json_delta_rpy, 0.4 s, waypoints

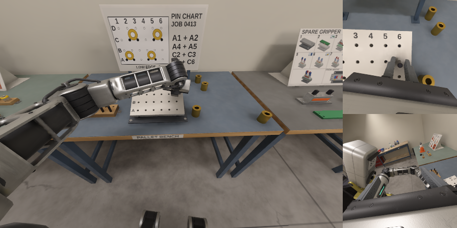R 379 -107 520, -31 94 -16, 95 28 -15, 110. L 612 35 116, 66 3 -75, -5 -100 -8, 25. Base. Head 6 44. Camera 122 9 434, 71 7 -70, 10 -99 0

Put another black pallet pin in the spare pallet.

{"left": {"position": {"x": -17.4, "y": 13.7, "z": 34.2}, "rotation": {"roll": -0.2, "pitch": 2.2, "yaw": 0.7}}, "base": {"forward": -0.1, "left": 0.0, "turn_left": 0.0}, "head": {"pan": 0.1, "tilt": -0.1}}
